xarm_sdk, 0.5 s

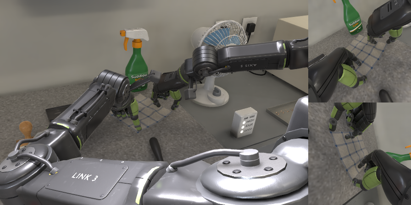R 633 -31 29, 25 -21 -95, 67 75 1, 19, tips 15 23 124, 15 71 125, 6 44 74, -10 40 66, -22 40 59. L 589 89 27, -7 -32 -94, -98 21 0, 19, tips 15 -23 124, 15 -71 125, 6 -44 74, -10 -40 66, -22 -39 60. Camera -58 380 531, 75 -40 -52, -45 -89 4
right.set_servo_cartesian([633.0, -30.5, 28.6, 179.6, 19.0, 138.1])
right.set_gripper_position(171)
right.move_thumb(14.7, 22.9, 124.3)
right.move_index(15.3, 70.7, 125.3)
right.move_middle(6.1, 43.7, 74.2)
right.move_ring(-10.1, 40.4, 66.0)
right.move_little(-21.5, 39.5, 59.1)
left.set_servo_cartesian([589.1, 89.3, 26.7, 179.8, -19.4, -102.2])
left.set_gripper_position(170)
left.move_thumb(14.9, -23.0, 124.4)
left.move_index(15.3, -70.6, 125.2)
left.move_middle(6.2, -43.8, 74.3)
left.move_ring(-10.1, -40.3, 66.3)
left.move_little(-21.6, -39.5, 59.6)

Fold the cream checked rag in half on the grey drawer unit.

right.set_servo_cartesian([634.8, -32.3, 19.3, 179.7, 18.9, 137.6])
right.move_thumb(14.7, 23.2, 124.7)
right.move_index(14.5, 70.8, 125.7)
right.move_middle(6.0, 43.8, 74.6)
right.move_ring(-10.1, 40.4, 66.1)
right.move_little(-21.3, 39.5, 59.2)
left.set_servo_cartesian([588.6, 86.7, 16.1, 179.9, -19.4, -102.2])
left.move_thumb(14.7, -23.1, 124.6)
left.move_index(15.1, -70.3, 125.4)
left.move_ring(-10.1, -40.4, 66.5)
left.move_little(-21.3, -39.5, 59.7)
